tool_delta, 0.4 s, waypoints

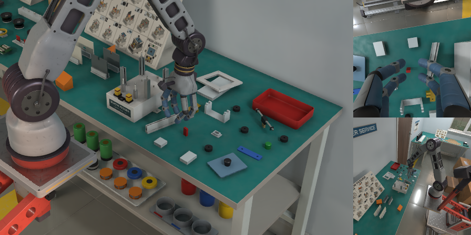R 24 1013 1385, -10 99 -8, -67 -1 75, 25, tips 18 -21 147, 18 21 146, -18 21 147, -18 -21 147. Base. Camera 1100, 1 59 80, 100 -2 0

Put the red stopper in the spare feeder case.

R488487528501501500500t500500500i500499500m500500500r500501500 B500500500
